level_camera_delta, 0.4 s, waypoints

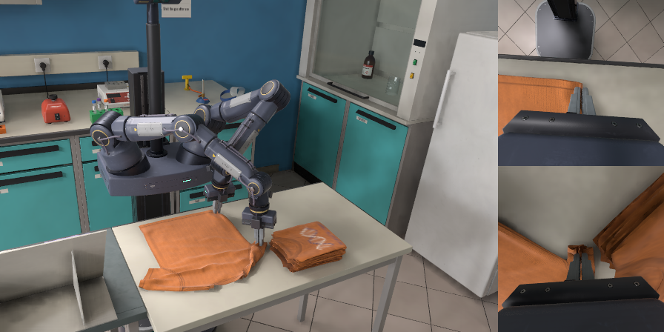R 92 876 1233, 8 100 -3, 95 -9 -31, 3. L -72 881 1438, -9 98 18, 89 0 45, 3. Base. Camera 898, 3 43 90, 100 -6 0

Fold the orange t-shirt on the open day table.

R500501500499499500497 L498501500500499501502 B501500500
